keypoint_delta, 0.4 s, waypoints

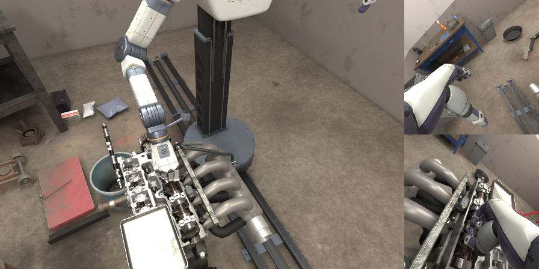R -106 736 489, 1 100 0, 35 0 -94, 0, tips 18 35 106, 19 55 107, 7 43 70, -10 40 61, -21 40 55. L 364 216 507, 0 100 0, -44 0 90, 96, tips 15 12 123, 21 -106 124, 4 -106 125, -13 -107 122, -28 -104 102. Base. Camera 1474, -1 74 68, 100 1 0

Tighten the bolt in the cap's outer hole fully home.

R500501503512500498484500498t500507496i501493497m500500496r500500497l500500498 L500500500 B500500500
